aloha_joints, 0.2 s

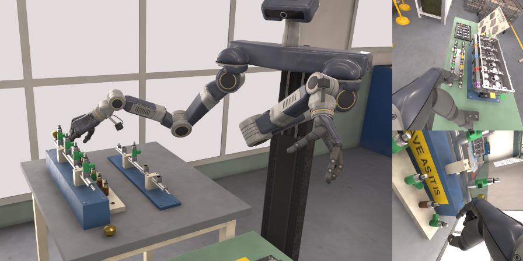R joints 71 47 -38 73 16 -63 -32, 470 -671 101, -10 -55 -83, 98 -18 0, 26, tips 15 19 125, 15 75 126, 6 44 74, -10 40 66, -22 39 59. L joints -46 67 56 124 -62 -97 49, 475 267 273, 66 -31 -68, -6 -93 36, 96, tips 15 12 123, 21 -106 124, 4 -106 125, -13 -107 122, -28 -104 102. Torso joints 638. Base. Camera 1414 557 647, -78 -54 -31, -58 81 4
[-0.799, 1.171, 0.973, 2.163, -1.080, -1.692, 0.854, 1.00, 0.015, 0.012, 0.123, 0.021, -0.106, 0.124, 0.004, -0.106, 0.125, -0.013, -0.107, 0.122, -0.028, -0.104, 0.102, 1.240, 0.813, -0.666, 1.281, 0.274, -1.103, -0.561, 0.27, 0.015, 0.019, 0.125, 0.015, 0.075, 0.126, 0.006, 0.044, 0.074, -0.010, 0.040, 0.066, -0.022, 0.039, 0.059, 0.638, 0.000, 0.000, 0.000]

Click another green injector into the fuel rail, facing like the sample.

[-0.800, 1.171, 0.973, 2.163, -1.080, -1.692, 0.854, 1.00, 0.015, 0.012, 0.123, 0.021, -0.106, 0.124, 0.004, -0.106, 0.125, -0.013, -0.107, 0.122, -0.028, -0.104, 0.102, 1.240, 0.784, -0.674, 1.262, 0.260, -1.057, -0.572, 0.10, 0.015, 0.032, 0.125, 0.015, 0.062, 0.126, 0.006, 0.044, 0.074, -0.010, 0.040, 0.066, -0.021, 0.039, 0.060, 0.638, 0.000, 0.000, 0.000]
